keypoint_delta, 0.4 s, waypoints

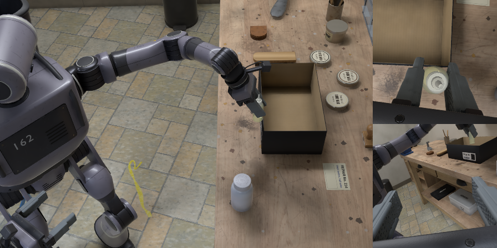R -397 992 612, 60 7 79, 79 6 -61, 94. L 144 1051 967, 50 86 -8, -17 0 -98, 30. Camera 1233, -6 75 66, 100 7 0

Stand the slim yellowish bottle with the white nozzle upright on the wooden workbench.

R500500500 L450540440505500529495500471
